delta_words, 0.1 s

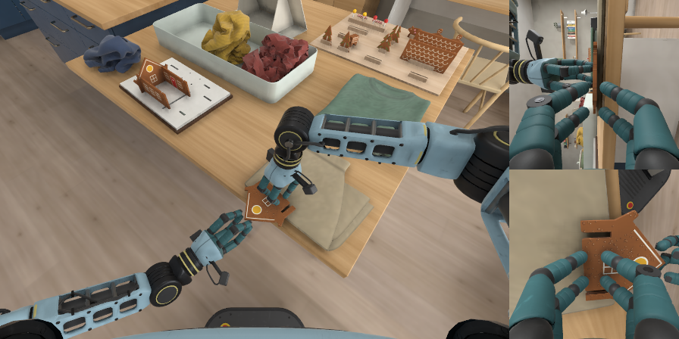R 58 544 303, -8 99 -6, -77 -11 -63, 16, tips 19 -16 131, 19 16 131, -19 15 131, -19 -15 131. L -30 560 230, 77 -1 64, 1 100 1, 12, tips 19 15 130, 19 -14 130, -19 -14 130, -19 14 130. Base. Head 0 55. Camera 579, 0 82 57, 100 0 0

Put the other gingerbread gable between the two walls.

R left 3 down 2 near 3 tipaway 0 close 1t499500500i500499500m500500500r500500501 L right 20 away 15 tipaway 0t500501500i500497501m500497501r500503501 B500500500 E499500
